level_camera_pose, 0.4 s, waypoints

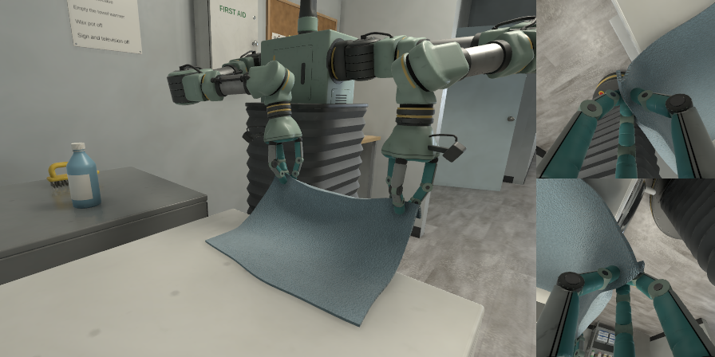R 52 188 711, 15 98 -15, 69 0 72, 2, tips 0 -17 146, 2 1 147, -8 0 150. L 255 188 518, 0 100 -1, -69 -1 -73, 0, tips 0 15 146, 4 -2 148, -5 0 148. Camera 302, 0 26 97, 100 -1 0
R513547428515598485569500572002t500500500i500500500m500500500 L564547379500600499431499427000t500500500i500500500m500500500

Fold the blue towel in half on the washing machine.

R513547428515598486569500572014t500514494i480489485m527489483 L564547380500600501431500427046t500472481i461521460m539520460
